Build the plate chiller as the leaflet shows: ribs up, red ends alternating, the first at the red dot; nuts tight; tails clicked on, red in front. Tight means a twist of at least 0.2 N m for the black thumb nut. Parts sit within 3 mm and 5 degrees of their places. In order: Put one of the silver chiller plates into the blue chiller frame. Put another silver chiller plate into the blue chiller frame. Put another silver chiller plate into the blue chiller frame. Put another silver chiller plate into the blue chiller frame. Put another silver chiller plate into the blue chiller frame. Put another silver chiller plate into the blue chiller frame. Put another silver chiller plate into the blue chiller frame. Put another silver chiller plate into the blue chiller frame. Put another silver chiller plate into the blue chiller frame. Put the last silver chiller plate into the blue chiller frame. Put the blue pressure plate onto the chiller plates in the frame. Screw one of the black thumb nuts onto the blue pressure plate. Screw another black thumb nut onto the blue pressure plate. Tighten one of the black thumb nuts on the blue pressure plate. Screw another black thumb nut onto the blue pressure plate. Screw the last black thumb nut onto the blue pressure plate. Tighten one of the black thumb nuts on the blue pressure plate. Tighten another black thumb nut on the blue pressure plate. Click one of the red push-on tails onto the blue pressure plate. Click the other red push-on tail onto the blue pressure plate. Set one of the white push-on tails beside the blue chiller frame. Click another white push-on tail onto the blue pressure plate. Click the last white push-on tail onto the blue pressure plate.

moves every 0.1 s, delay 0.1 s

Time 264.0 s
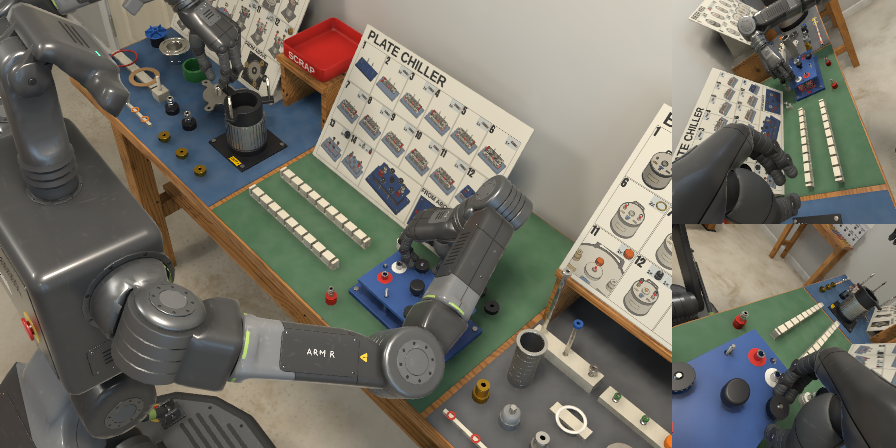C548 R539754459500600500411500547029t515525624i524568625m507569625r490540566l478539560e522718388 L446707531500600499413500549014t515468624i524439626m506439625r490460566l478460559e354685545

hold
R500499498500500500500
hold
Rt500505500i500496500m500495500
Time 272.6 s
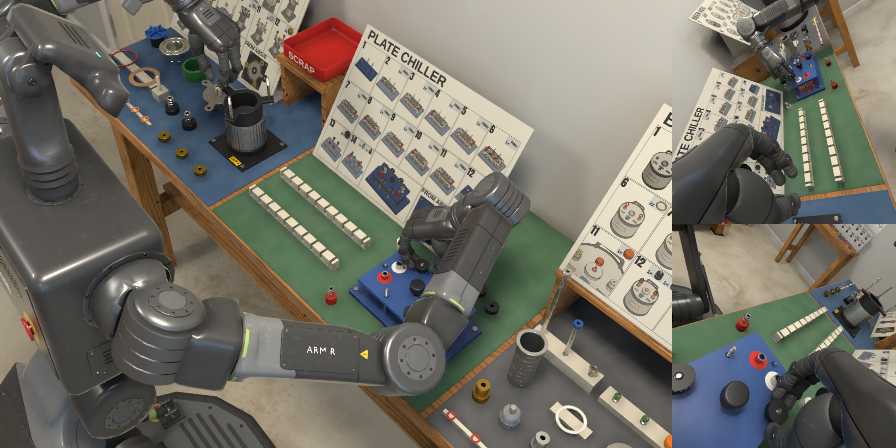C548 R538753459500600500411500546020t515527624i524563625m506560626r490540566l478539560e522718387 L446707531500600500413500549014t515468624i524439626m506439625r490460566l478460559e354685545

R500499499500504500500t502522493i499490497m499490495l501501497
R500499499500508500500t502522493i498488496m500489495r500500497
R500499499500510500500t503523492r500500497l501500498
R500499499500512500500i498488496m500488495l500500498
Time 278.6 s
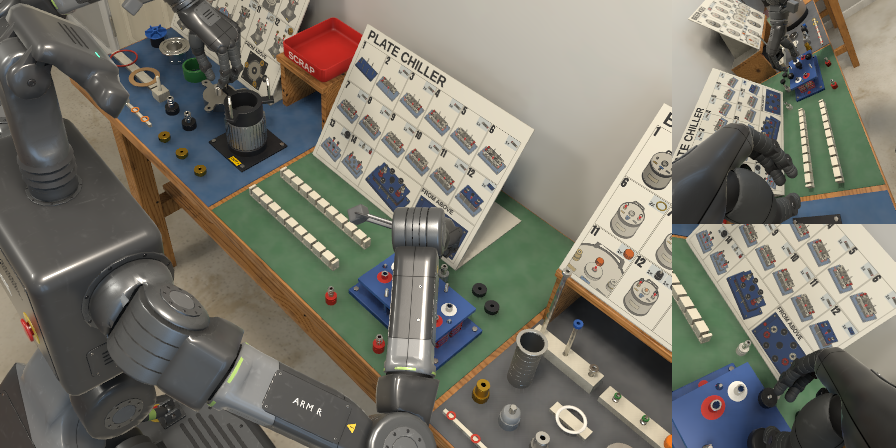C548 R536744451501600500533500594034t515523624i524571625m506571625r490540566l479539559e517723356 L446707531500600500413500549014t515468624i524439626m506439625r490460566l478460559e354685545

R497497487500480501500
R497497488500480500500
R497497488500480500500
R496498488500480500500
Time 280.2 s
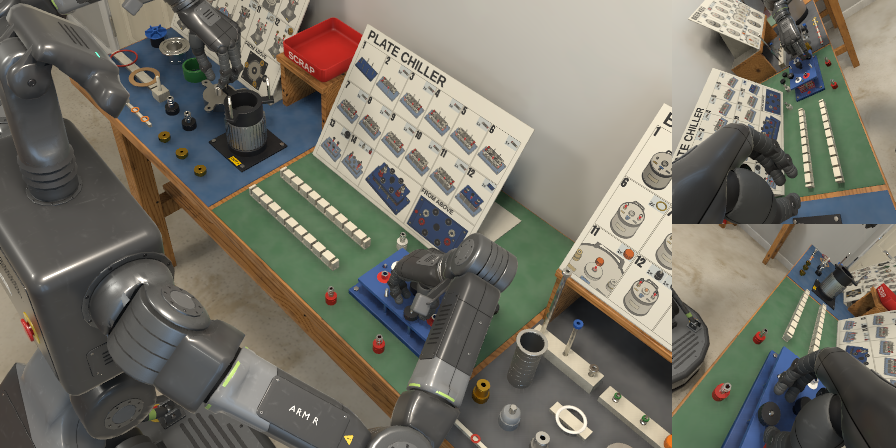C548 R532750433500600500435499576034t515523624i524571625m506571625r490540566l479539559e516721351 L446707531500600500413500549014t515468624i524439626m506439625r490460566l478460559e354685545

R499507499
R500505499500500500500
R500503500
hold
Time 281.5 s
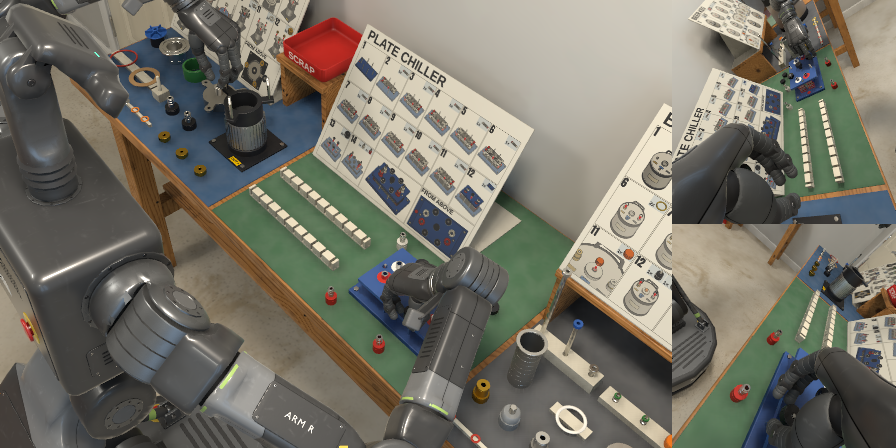C548 R529753428500600500435500576017t516534622i523563624m506568625r490540565l479540558e514721346 L446707531500600500413500549014t515468624i524439626m506439625r490460566l478460559e354685545

R524498518t499491502i501505501m500501501r500500501l500500501
R515499525m499496500r500500501
R497500522m500496500l500500501
R479501503m500499500
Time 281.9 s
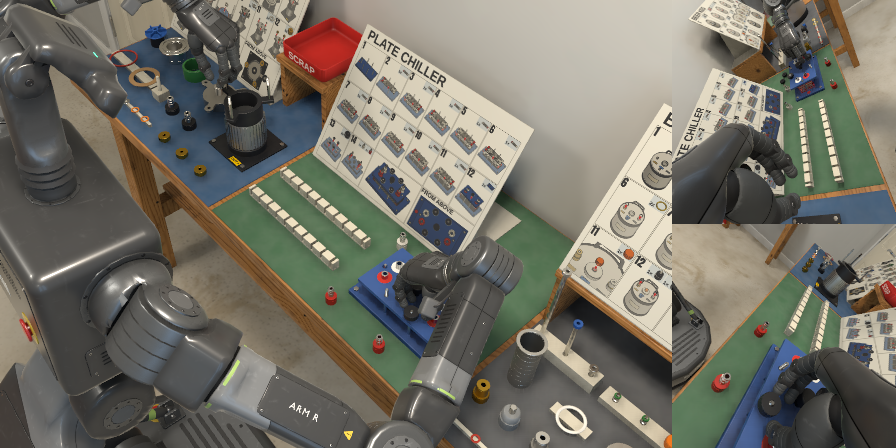C548 R533753436499600500435500576027t515526624i524569625m506568626r490540566l478539559e517722355 L446707531500600500413500549014t515468624i524439626m506439625r490460566l478460559e354685545

R473499483
R484499473
R502499478t507507500
R521499498t502503500
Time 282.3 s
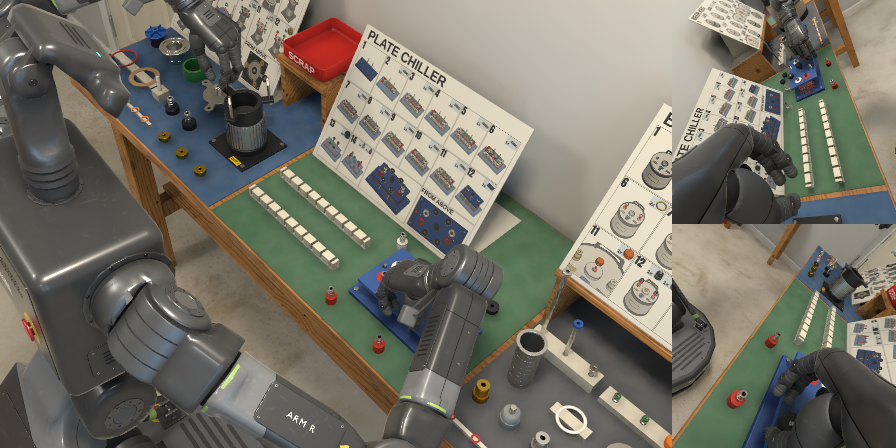C548 R528753429500600500435500576029t515525624i524569625m506568626r490540566l478539559e514721346 L445707531500600500413500549014t515468624i524439626m506439625r490460566l478460559e354685545

R526500517
R514500526m499497499
R495501521e504502515
R478500502t500499500i499498500e497499492
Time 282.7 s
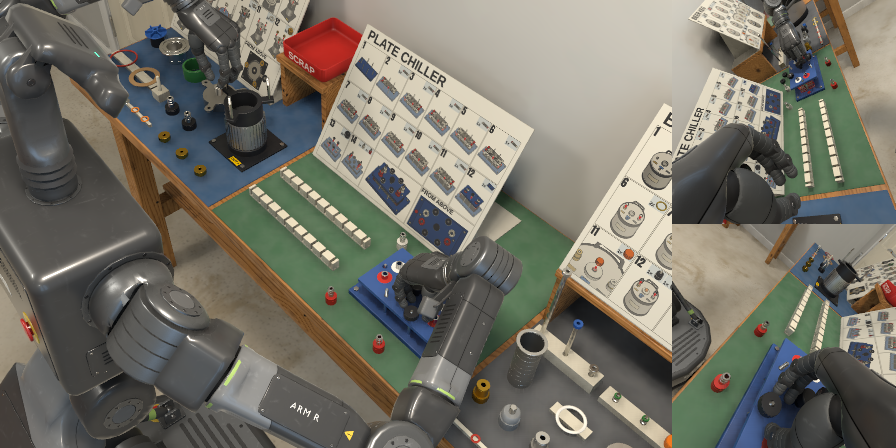C548 R533753437499600500435500576028t515526624i524569625m506568625r490540566l478539559e517723355 L446707531500600500413500549014t515468624i524439626m506439625r490460566l478460559e354685545

R473499482
R485499473t504504500
R503499477t508509500
R522499497t502503500
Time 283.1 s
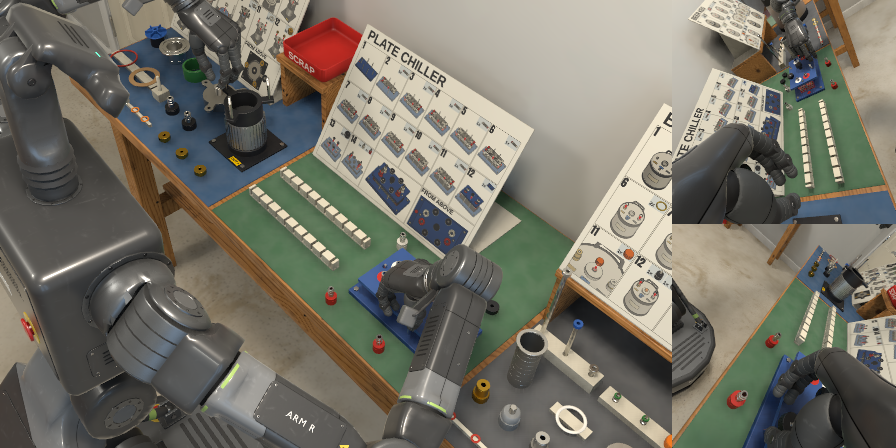C548 R528753429500600500435500576028t515525625i524568626m506568625r490540566l478539559e514720346 L445707531500600500413500549014t515468624i524439626m506439625r490460566l478460559e354685544

R526500517t500501500
R514501525t499499500i500501500
R495501520m500496499
R478500501m500499500
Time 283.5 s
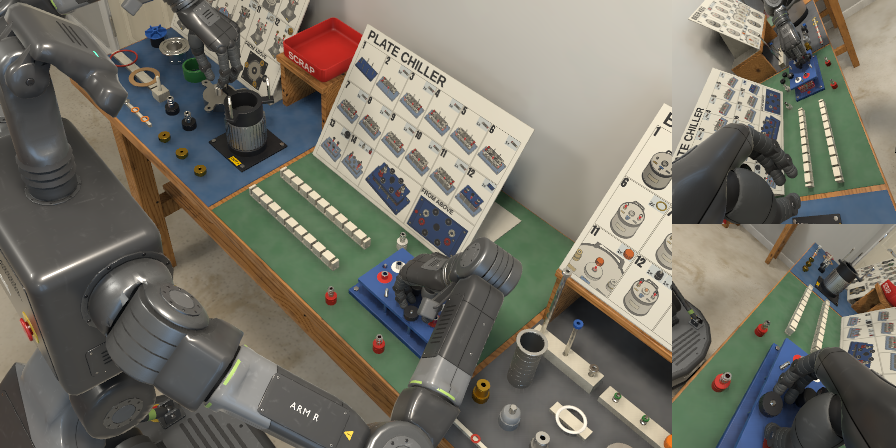C548 R533754436499600499435500576028t515525625i524569626m506568625r490540566l478539559e517722355 L446707531500600500413500549014t515468624i524439626m506439625r490460566l478460559e354685545

R473499482
R486499473
R505499477t506508499
R523498497t502503500
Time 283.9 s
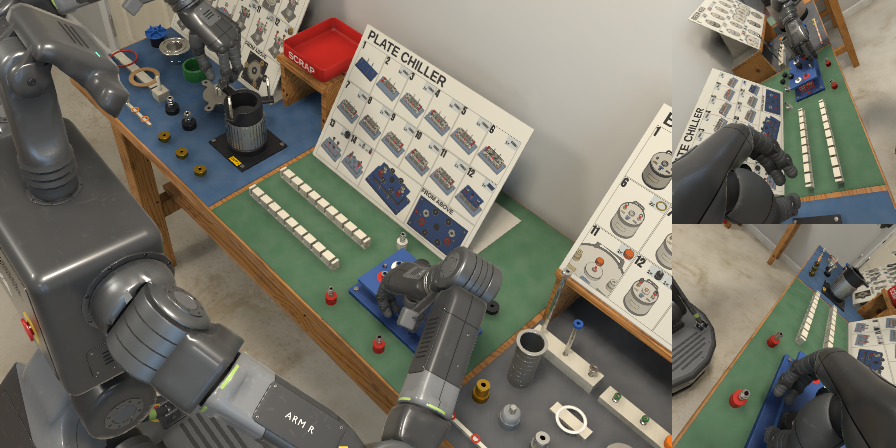C548 R529753428500600500435500576029t515525625i524569626m506568626r490540566l478539559e514721346 L445707531500600500413500549014t515468624i524439626m506439625r490460566l478460559e354685544

R527499517t500501500
R515498527
R495499523m499493498
R477499503i499497499m500499499
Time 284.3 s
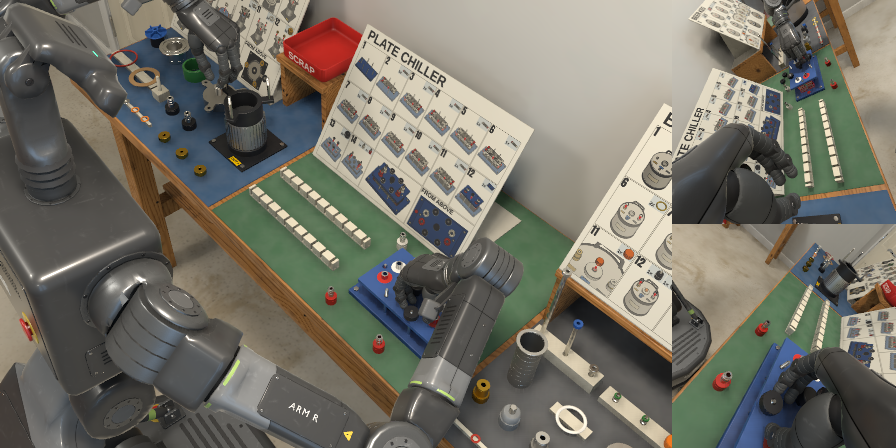C548 R533753436499600500435500576028t515526624i524569626m506568626r490540566l478539559e517723355 L446707531500600500413500549014t515468624i524439626m506439625r490460566l478460559e354685545

R472499483i500499500
R483499480t505503500m500501500
R498499488t510508499
R512499501
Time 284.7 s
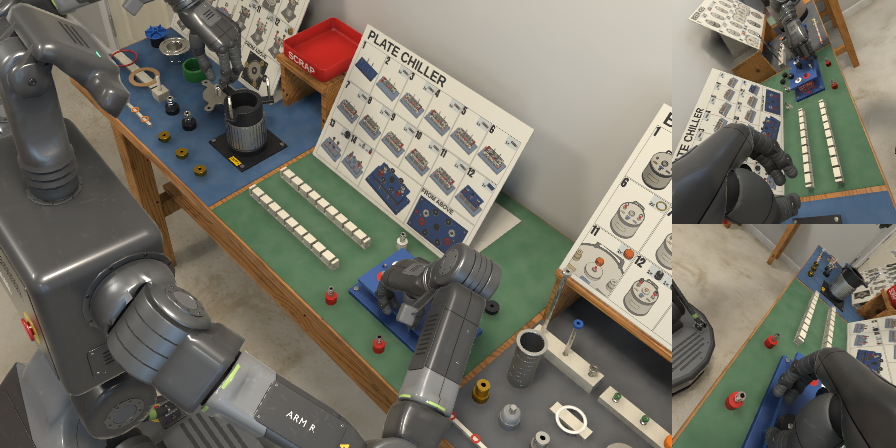C548 R527753431500600500435500576029t515525625i524568626m506568625r490540566l478539559e514722348 L445707531500600500413500549014t515468624i524439626m506439625r490460566l478460559e354685544

R514500508500498500500t500501500
R509500507500486500500
R504499502500474500500
R500499500500468500500
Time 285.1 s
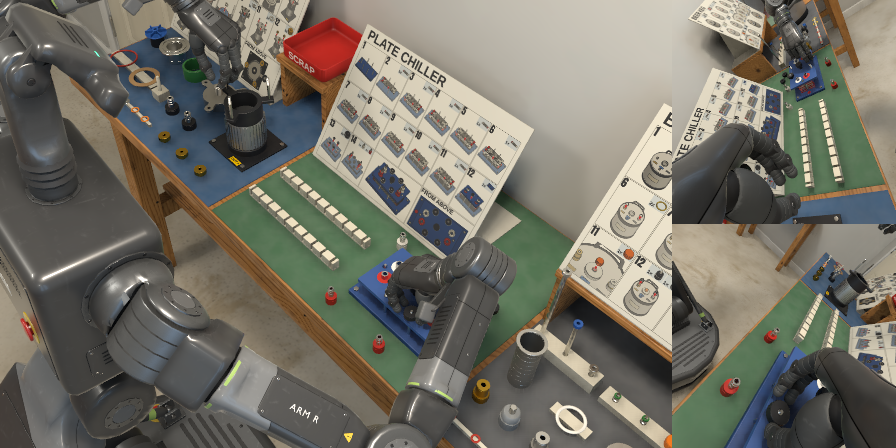C548 R532753433500600500422500563028t515525625i524568626m506568625r490540566l478539559e517722356 L446707531500600500413500549014t515468624i524439626m506439625r490460566l478460559e354685545

R499499499500469500500e511492524
R499498499500480500500
R500498499500492500500
hold
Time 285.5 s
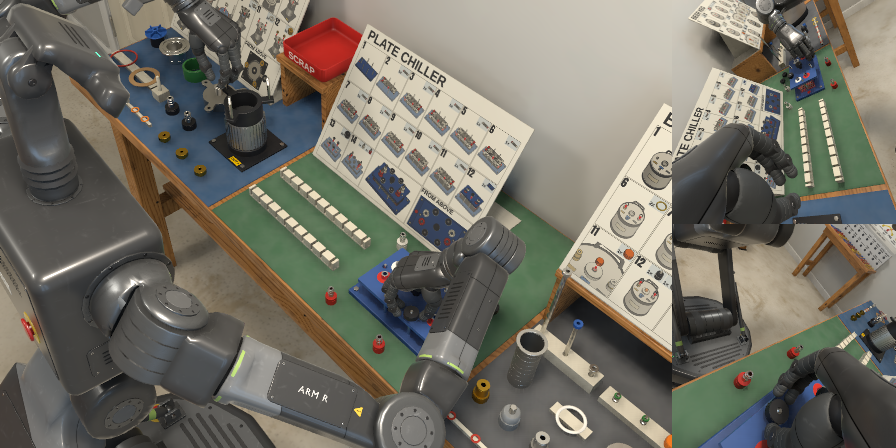C548 R531753433500600500407500537028t515526625i524568626m506568625r490540566l478539559e520720363 L446707531500600500413500549014t515468624i524439626m506439625r490460566l478460559e354685545

hold
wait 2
R500500499t500505500i500494500m500496500
R500501500
Rt500505500i500494500m500496500
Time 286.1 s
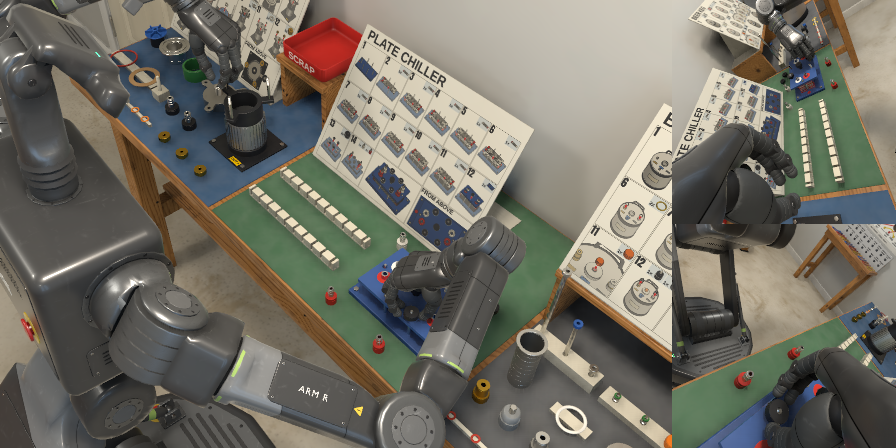C548 R532753433500600500407500537022t515528625i524564626m506565625r490540566l478539559e520720363 L446707531500600500413500549014t515468624i524439626m506439625r490460566l478460559e354685545

Rt500500499i500496500m500496501
Ri500499499m500496500
Rm500495500
Rm500494499
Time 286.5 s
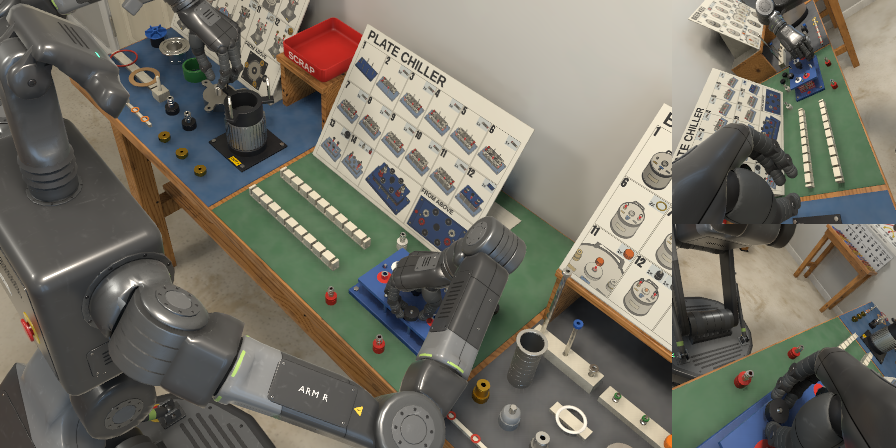C548 R532754433500600500407500537021t515527624i524563625m506561626r490540566l478539559e520720363 L446707531500600500413500549014t515468624i524439626m506439625r490460566l478460559e354685545

Rt500501500i500499500m500499500
Rt501513497i499493498m500495497r500500498l501500499
Rt502523493i498488497m500491495r500500497l501500497
R500499499500504499500t501520494i498490497m500492496
R499499499500508500500t502521493i498489497m499491496r500500497
R499499499500511500500t502522493i498489496m499490495r500500497l501500498
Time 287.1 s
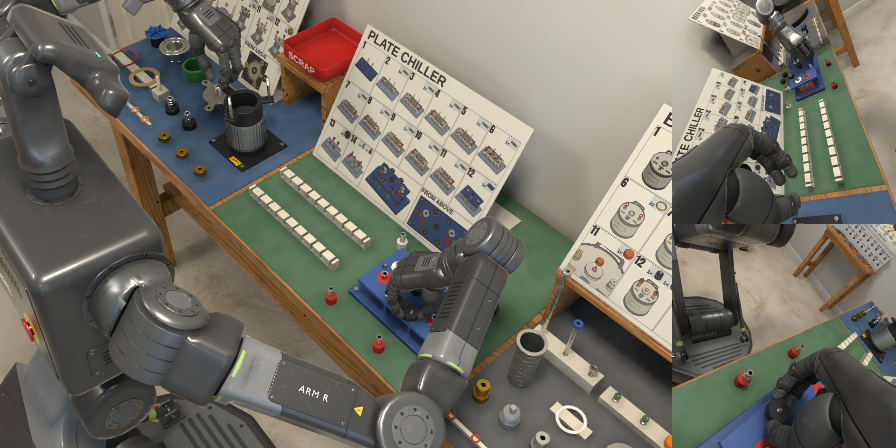C548 R532754433500600500408500540017t515529624i524562625m507560625r490540563l479539557e520721362 L446707531500600500413500549014t515468624i524439626m506439625r490460566l478460559e354685545

R499499499500512500500i498489496l501500498
R500499499500514500500t504523492r500500497l500500498
R500499500500516500500t505526490i497488495m500488494l500500498
R500499500500517500500t507529488i497487495m499486493r500501497l500500498
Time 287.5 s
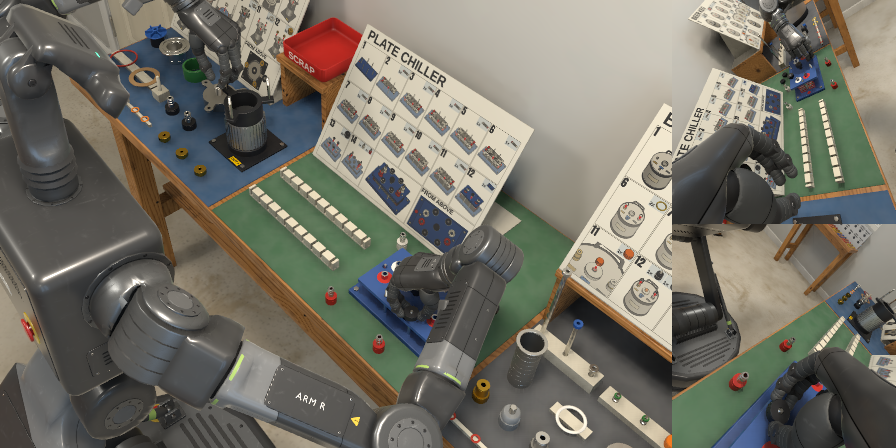C548 R532754433500600500417500556016t513529624i524561625m506560625r490540560l479539554e518721357 L446707531500600500413500549014t515468624i524439626m506439625r490460566l478460559e354685545

R500499499501517499500t507530488i497486495l500501498
R500499499501518499500r500501498l500501498
R500499500500520500500r500501498
R500499500500520500500
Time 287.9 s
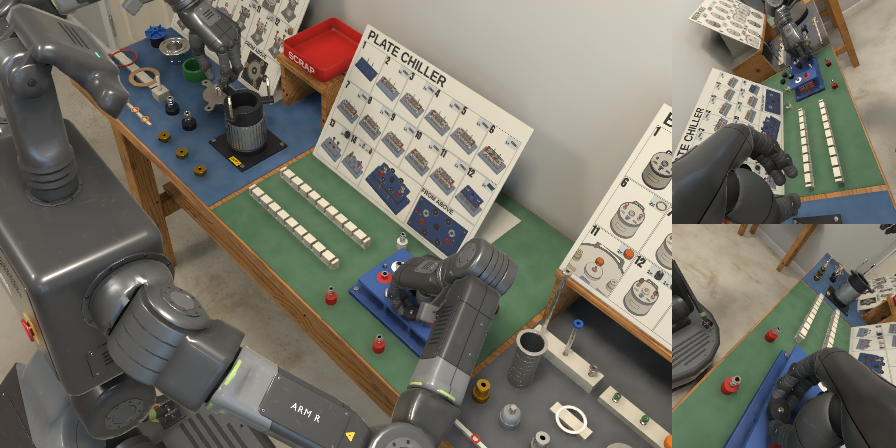C548 R532754433500600500434500575016t513530624i524561625m505560625r490541558l479540552e516721350 L446707531500600500413500549014t515468624i524439626m506439625r490460566l478460559e354685545

R500499499500520500500e495494481
R500499499500520500500t507529488i497485494r499501499l500501499
R500499500500520500500
R500499500501520499500
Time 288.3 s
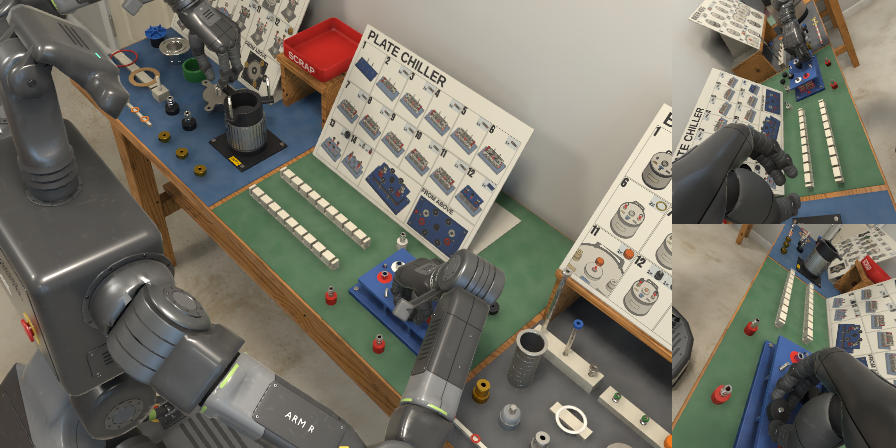C548 R532754433500600499458500591016t513530624i524561625m504560625r490542556l478541551e514719343 L446707531500600500413500549014t515468624i524439626m506439625r490460566l478460559e354685545

R500499499501521499500
R500499499500521500500
R500499500500520500500
R500499500500520500500
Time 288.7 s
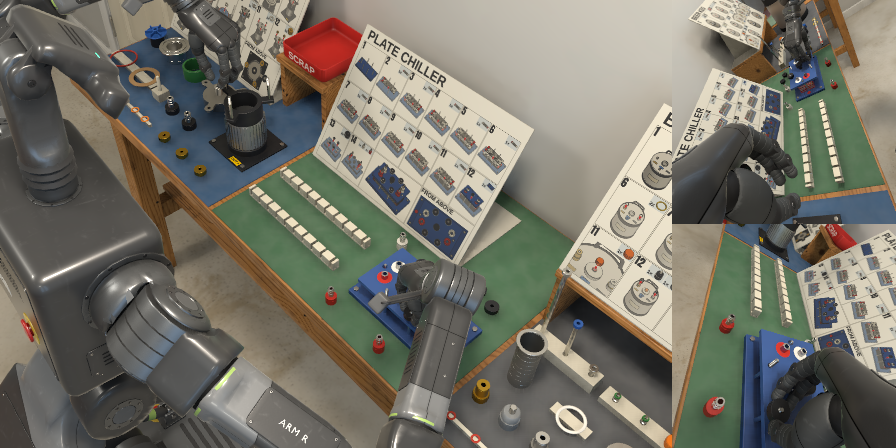C548 R532754433500600500486500599016t514530624i523562625m505560625r490542556l478542551e511717338 L446707531500600500413500549014t515468624i524439626m506439625r490460566l478460559e354685545

R500499499500520500500
R500499499500515500500
R499499500500510500500
R499499500500507500500
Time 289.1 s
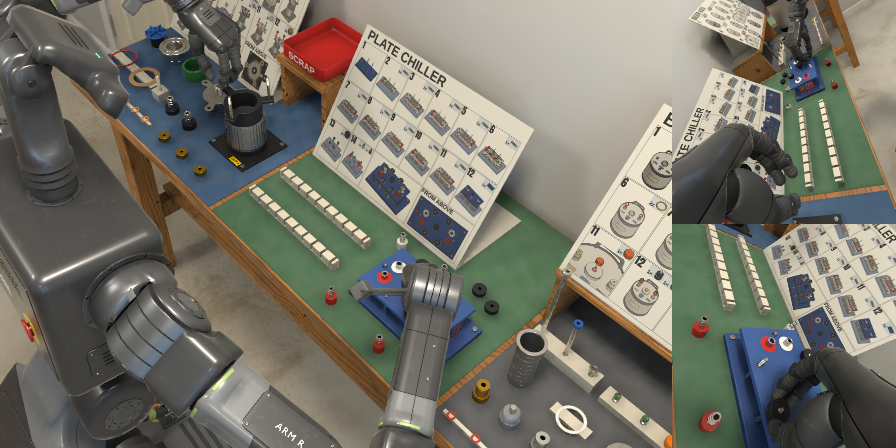C548 R532754433500600501510499600016t514530623i524562625m504560625r490542556l478542551e510716335 L446707531500600500413500549014t515468624i524439626m506439625r490460566l478460559e354685545

R500499500500507500500
R500499499500507500500
R500498499500507500500
R500499500499507500500
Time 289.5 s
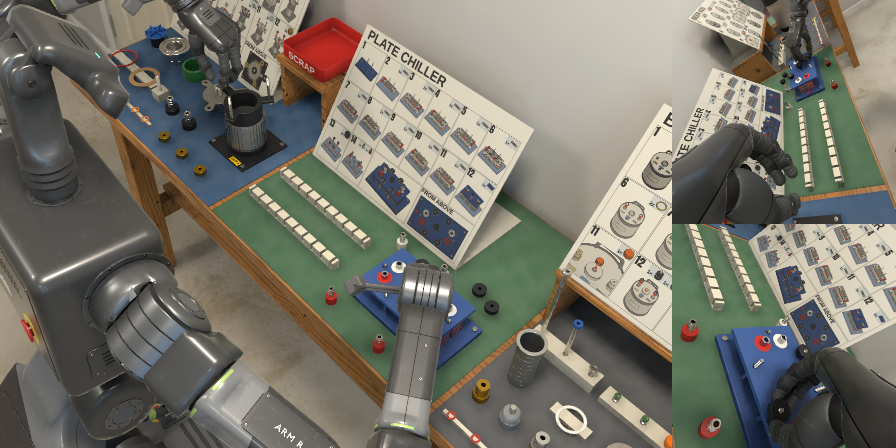C548 R532754433500600501519499598016t513530623i524561625m504560625r490542556l478542551e510716334 L446707531500600500413500549014t515468624i524439626m506439625r490460566l478460559e354685545

R500499500499507500500
R500499499500507500500t509529488i497484494r500501500
R500499499500508500500
R500499499500508500500
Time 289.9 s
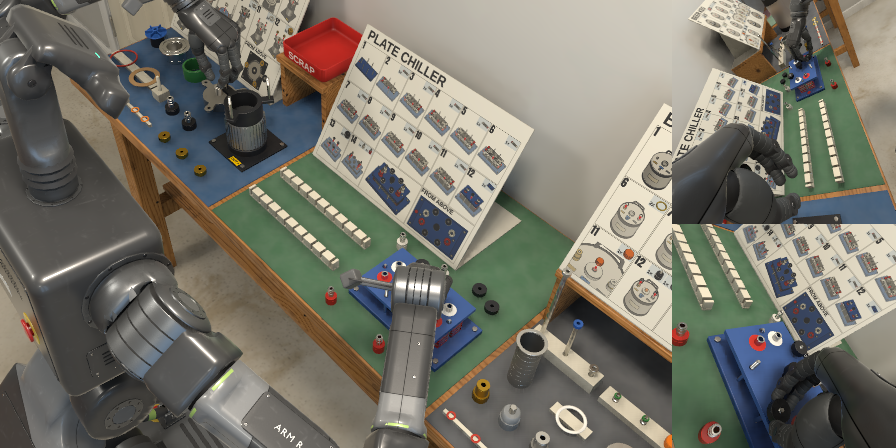C548 R532754433500600500528500596016t513530623i523562625m504560625r490542556l478542551e509716334 L446707531500600500413500549014t515468624i524439626m506439625r490460566l478460559e354685545

R500499499500507499500
R500499499500507499500
R500499499500507500500
R500499499500507500500
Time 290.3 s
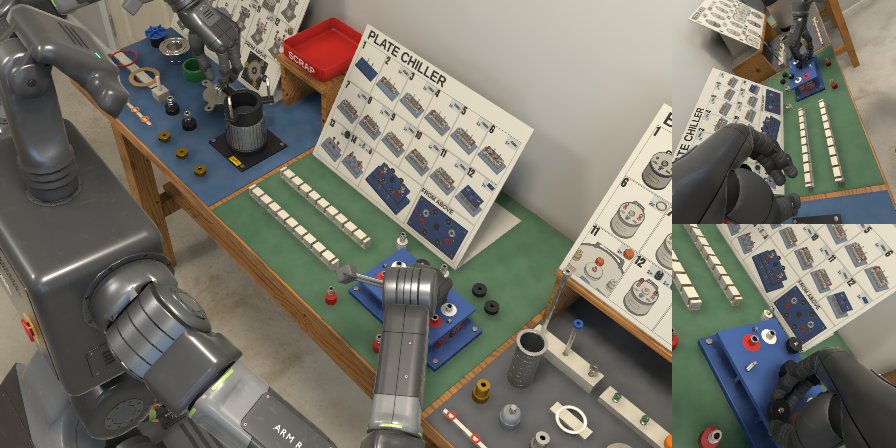C548 R532754433501600500538499593016t513530623i523562625m504560625r490543556l478542551e509717334 L446707531500600500413500549014t515468624i524439626m506439625r490460566l478460559e354685545

R500499499500507500500
R500499499500507500500
R500499499500507500500
R500499499500508500500
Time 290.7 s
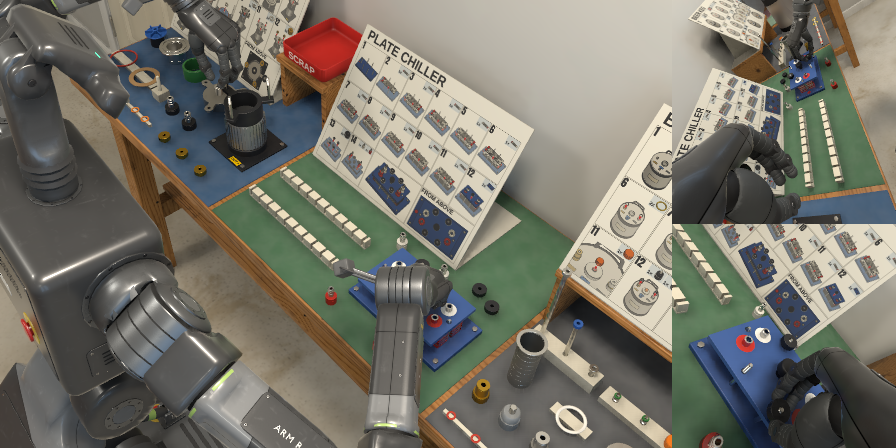C548 R532754433500600501546499589016t513530623i523562625m504560625r490543556l478542551e509718334 L446707531500600500413500549014t515468624i524439626m506439625r490460566l478460559e354685545

R500499499500508500500
R500499499500507500500t510529488i498483493
R500499499499507500500
R500499499499507500500
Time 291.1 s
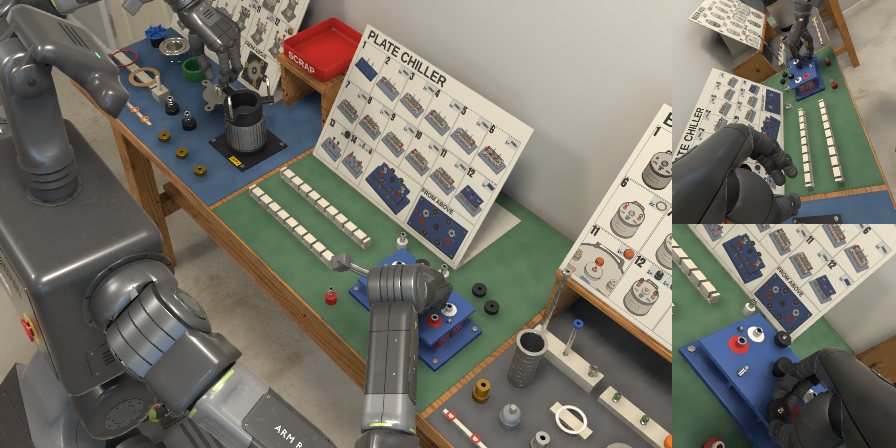C548 R532754433501600501555499584015t513531623i524562625m504559624r490543556l478542551e509719335 L446707531500600500413500549014t515468624i524439626m506439625r490460566l478460559e354685545

R499499500500507500500i496481493m501489495
hold
hold
hold
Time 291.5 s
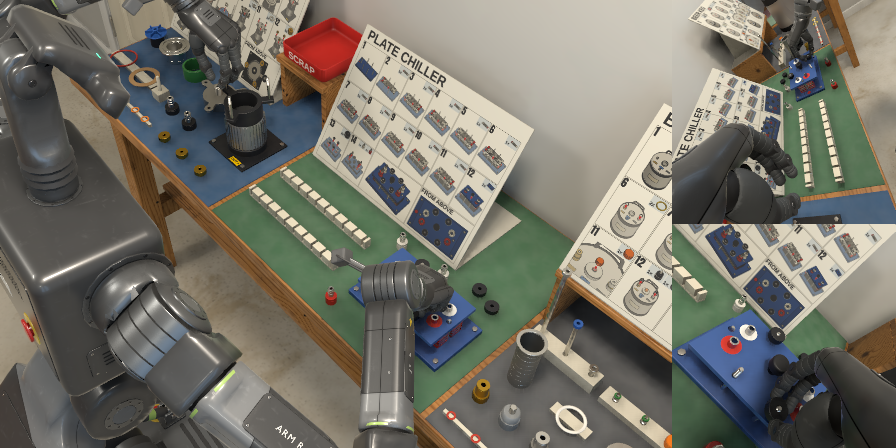C548 R532754432501600500561499579014t514531623i525562625m506557624r490543556l478542551e509720336 L446707531500600500413500549014t515468624i524439626m506439625r490460566l478460559e354685545

R498499501t505515496i497490497m500495498
Rt499500500i500499500m499500500
Rt500499500i500501500m500501500
Rt501499500i500502500m500501500
Rt501499500i500502500m500502500
Rt501498500i500503500m500503500
Rt502494500i500506500m500510500r500499502l500499503
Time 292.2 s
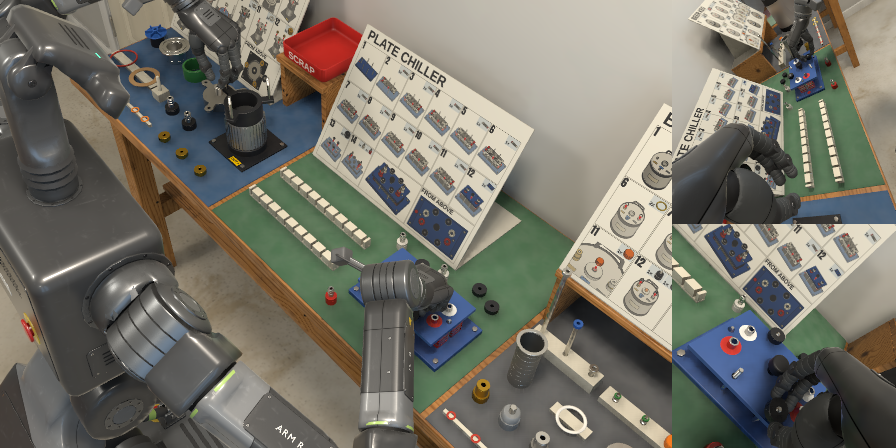C548 R532754433501600500561499579020t513528624i525565626m505560624r490543556l478542551e509720336 L446707531500600500413500549014t515468624i524439626m506439625r490460566l478460559e354685545

Rt502494500i499505499m501511500r500498506
Rt501497501i499503500m501510501r500499505l501498506
Ri499501500m501503501r500499503l500499504
Rt500501500r500500502l500500502
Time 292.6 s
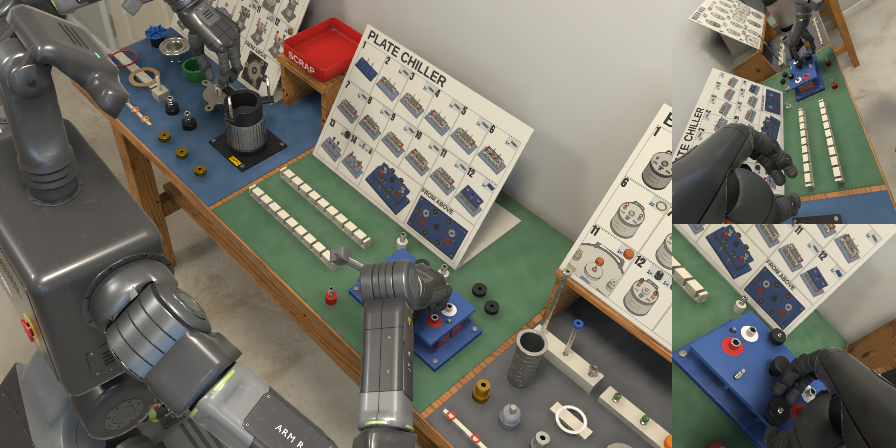C548 R532754433501600500561500579033t515522624i524569625m506571625r490541561l478540555e509720336 L446707531500600500413500549014t515468624i524439626m506439625r490460566l478460559e354685545

Rm500498500r500500502l500500502
Rr500500502
Rr500500502
R500499499500490500500r500500502l501500502
R499500499500471500500r500500502
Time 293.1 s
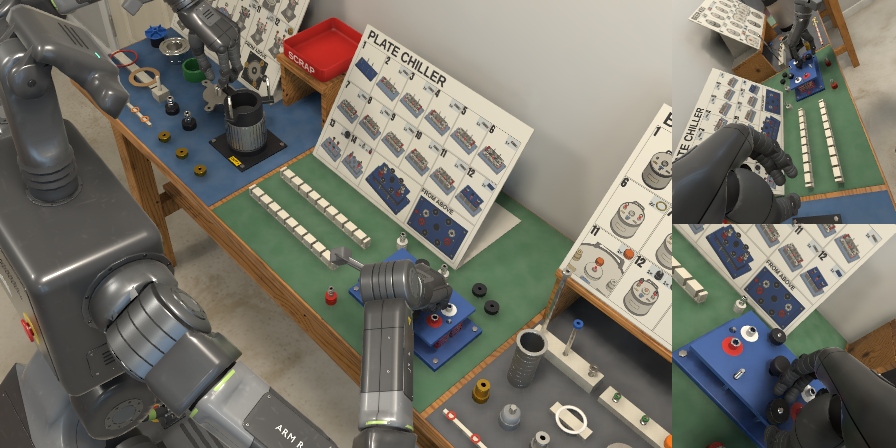C548 R532754433501600500560500580032t515523624i524570625m506570625r490541564l478539558e509719336 L446707531500600500413500549014t515468624i524439626m506439625r490460566l478460559e354685545

R500500499500457500500e504481493
R501499500500453500500r500499501
R500498501501452501500
R498500502501450501500m501503501
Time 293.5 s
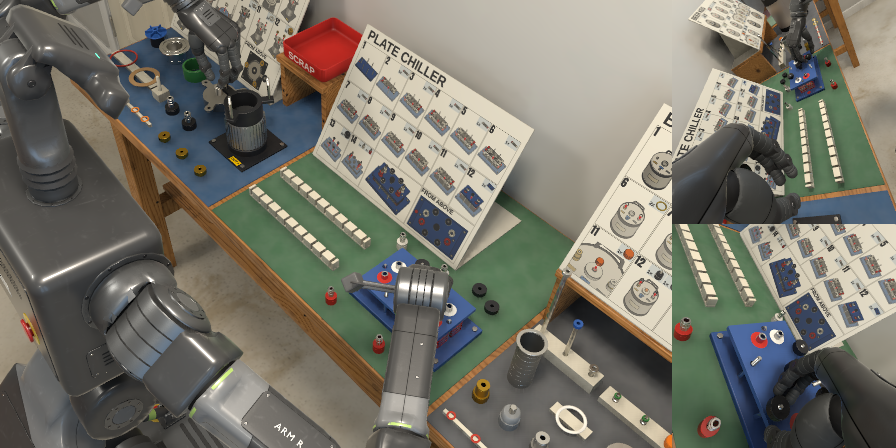C548 R532754432501600500506500600029t515523624i524570625m505565624r490540566l479539559e511714336 L446707531500600500413500549014t515468624i524439626m506439625r490460566l478460559e354685545

R498500502500448501500m502506502
R498500502500447500500m501506502
R499499502500447500500m500502500e517505544
R499499500499448500500m500500499
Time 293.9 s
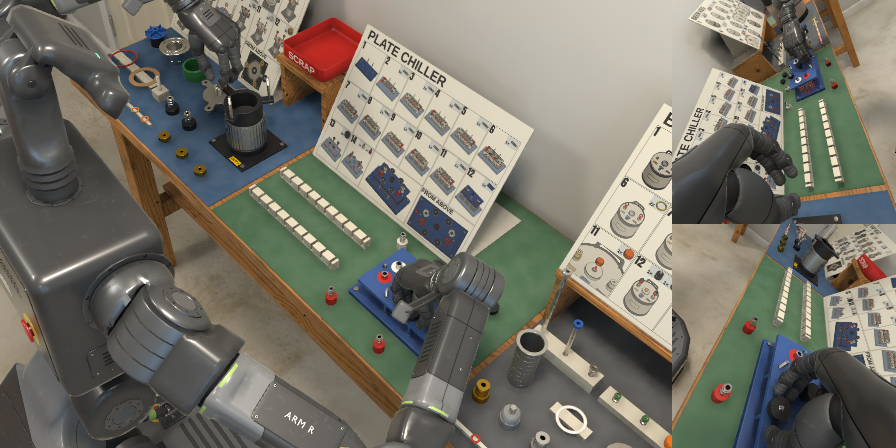C548 R532754433500600501438499578032t515523624i524570625m507571626r490540566l479539559e517718350 L446707531500600500413500549014t515468624i524439626m506439625r490460566l478460559e354685545

R499498500499454500500m500499499
R497499501499472500500m500499500
R497500501
R498499500
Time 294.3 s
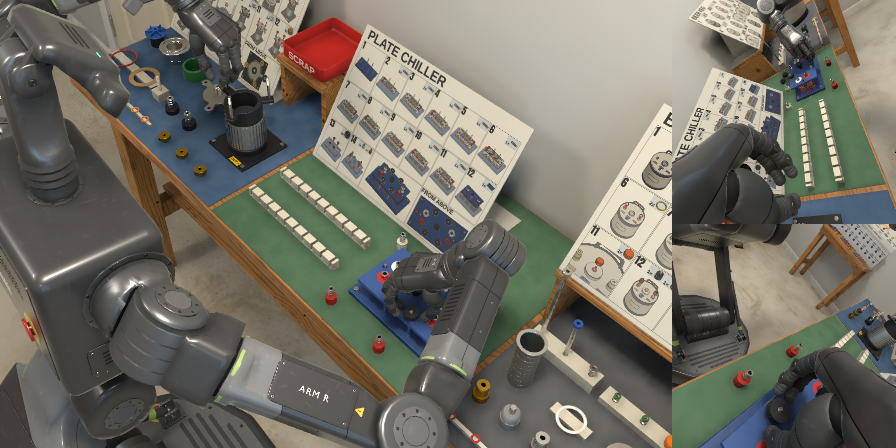C548 R531754434500600501407500537032t515523624i524570625m507570625r490540566l479539559e521718362 L446707531500600500413500549014t515468624i524439626m506439625r490460566l478460559e354685545

hold
hold
hold
Rt500503500i500496500m500496500
Rt500504500i500495500m500495500
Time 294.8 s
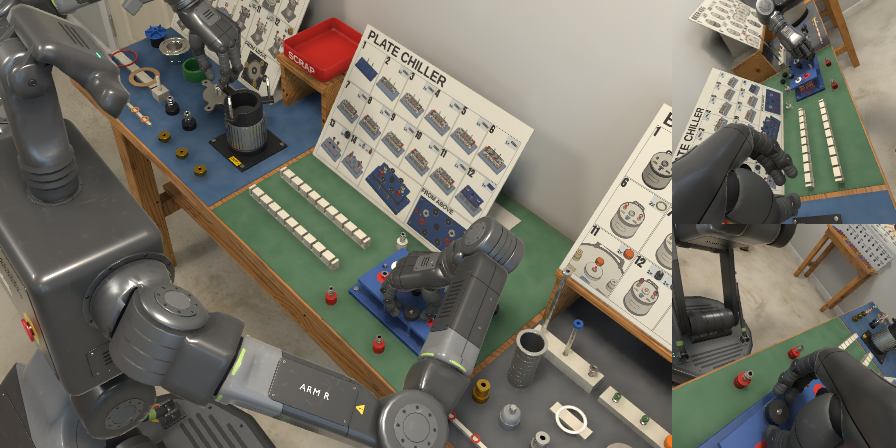C548 R531754434500600500407500537031t515524624i524569625m507569625r490540566l479539559e521718362 L446707531500600500413500549014t515468624i524439626m506439625r490460566l478460559e354685545

Ri500495500m500495500
Rt500499500i500494500m500495500
Ri500494500m500495500
Ri500494500m500495500
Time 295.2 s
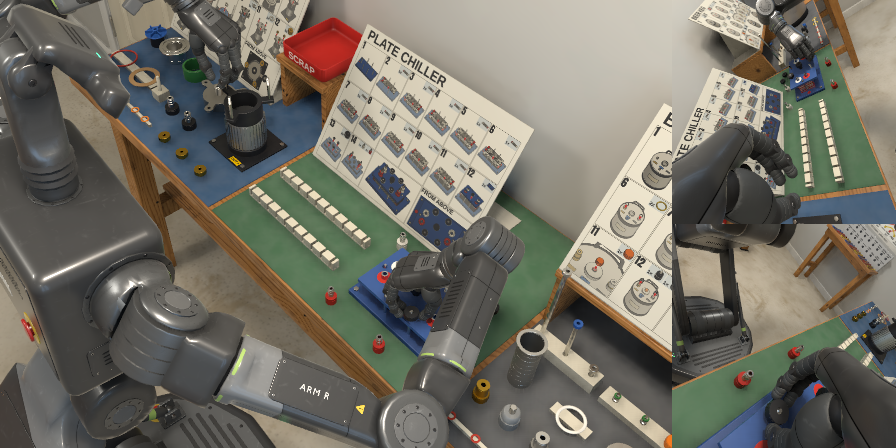C548 R531754434500600500407500537023t515525624i524562626m506563626r490540566l479539559e521718362 L446707531500600500413500549014t515468624i524439626m506439625r490460566l478460559e354685545

Ri500498500m500494500
Ri499500499m500494499
Rt501506499i499495498m500497498
Rt502518496i498489497m499492496r500501498l500500498
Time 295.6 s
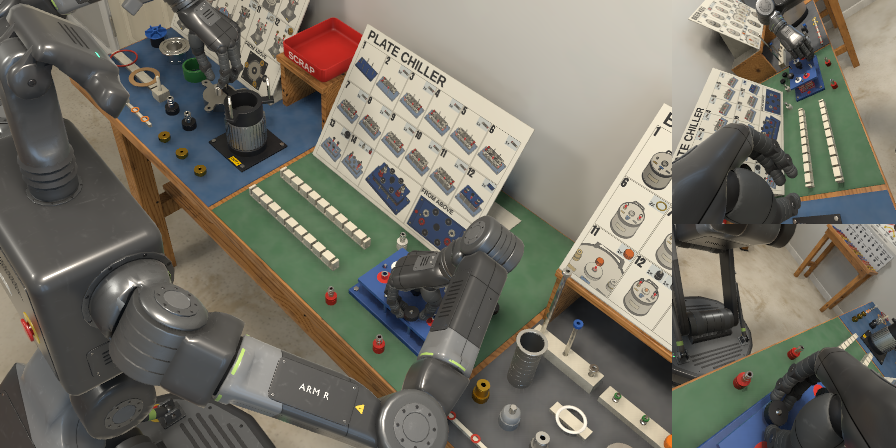C548 R531754434500600500407500537021t515524624i524561625m507559626r490540566l479539559e521718362 L446707531500600500413500549014t515468624i524439626m506439625r490460566l478460559e354685545

R501499499500504500500t503529491i497484495m499487493r500500497
R501499499500508500500t503531488i497483493m499485492l501500497
R500499499501511500500t504531488i496480492m499485492r500500497
R500499499501512500500r500500497l501501498
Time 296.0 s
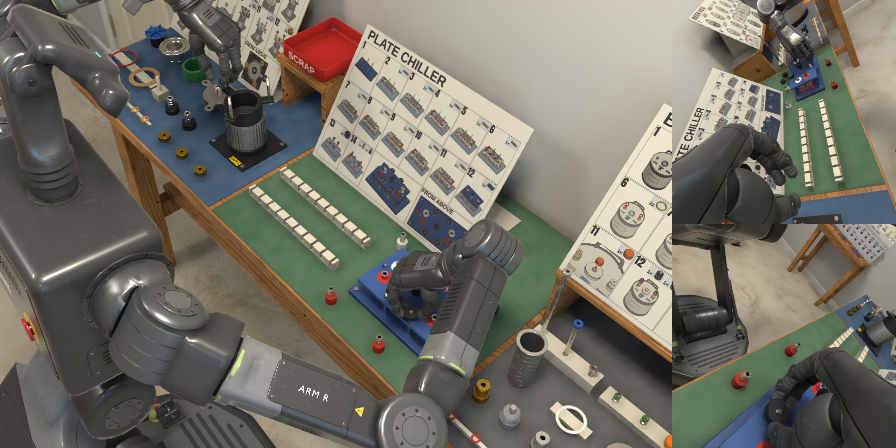C548 R531754434500600500411500545015t512528624i524559626m507558625r490540563l479539557e520719360 L446707531500600500413500549014t515468624i524439626m506439625r490460566l478460559e354685545

R500499499500514500500t507530489l500500498
R500499499500516500500m499485493r500500497l500500498
R501499499500517500500e496496483
R501499499501516500500t511530488r500501497l500501498
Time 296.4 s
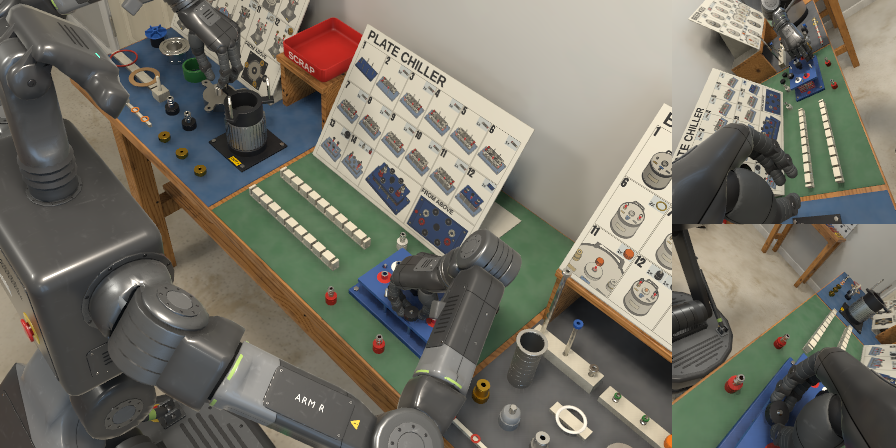C548 R531754434499600500422499563015t509528623i523559626m507558625r490540560l479540554e519718354 L446707531500600500413500549014t515468624i524439626m506439625r490460566l478460559e354685545

R501499499500513500500
R501499500500510500500t513531488r500501498l500501498
R501499500500508499500
R502499500501508499500t514531488m498483491r500501498l500501498
